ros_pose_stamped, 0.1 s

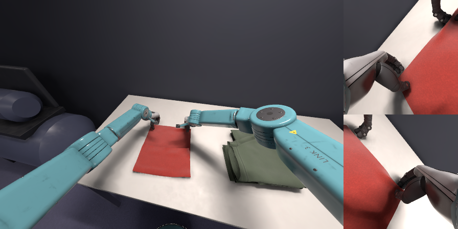R 632 -99 813, -4 0 -100, 100 1 -4, 9, tips 17 39 120, 21 60 122, 4 65 123. L 670 111 815, -3 1 -100, -94 34 3, 37, tips 15 -21 124, 21 -72 125, 4 -73 125. Base. Head 0 42. Camera 145 0 1387, 74 0 -67, 0 -100 0
right_pose: {position: {x: 0.6316, y: -0.0990, z: 0.8131}, orientation: {x: -0.705, y: -0.709, z: 0.013, w: 0.013}}
right_gripper: {position: 0.0089}
right_thumb: {thumb_x: 0.0167, thumb_y: 0.0389, thumb_z: 0.1200}
right_index: {index_x: 0.0208, index_y: 0.0601, index_z: 0.1223}
right_middle: {middle_x: 0.0042, middle_y: 0.0655, middle_z: 0.1232}
left_pose: {position: {x: 0.6701, y: 0.1112, z: 0.8155}, orientation: {x: 0.573, y: -0.820, z: -0.014, w: 0.009}}
left_gripper: {position: 0.0368}
left_thumb: {thumb_x: 0.0148, thumb_y: -0.0209, thumb_z: 0.1240}
left_index: {index_x: 0.0213, index_y: -0.0724, index_z: 0.1252}
left_middle: {middle_x: 0.0042, middle_y: -0.0730, middle_z: 0.1250}
base: {forward: 0.0000, left: 0.0000, turn_left: 0.000}
head: {pan: 0.001, tilt: 0.734}

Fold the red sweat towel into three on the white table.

right_pose: {position: {x: 0.6297, y: -0.0989, z: 0.8122}, orientation: {x: -0.705, y: -0.709, z: 0.013, w: 0.013}}
right_gripper: {position: 0.0033}
right_thumb: {thumb_x: 0.0166, thumb_y: 0.0415, thumb_z: 0.1192}
right_index: {index_x: 0.0207, index_y: 0.0567, index_z: 0.1224}
right_middle: {middle_x: 0.0042, middle_y: 0.0615, middle_z: 0.1232}
left_pose: {position: {x: 0.6669, y: 0.1132, z: 0.8125}, orientation: {x: 0.573, y: -0.819, z: -0.016, w: 0.011}}
left_gripper: {position: 0.0307}
left_thumb: {thumb_x: 0.0147, thumb_y: -0.0231, thumb_z: 0.1240}
left_index: {index_x: 0.0213, index_y: -0.0686, index_z: 0.1252}
left_middle: {middle_x: 0.0042, middle_y: -0.0690, middle_z: 0.1250}
base: {forward: -0.0001, left: 0.0000, turn_left: 0.000}
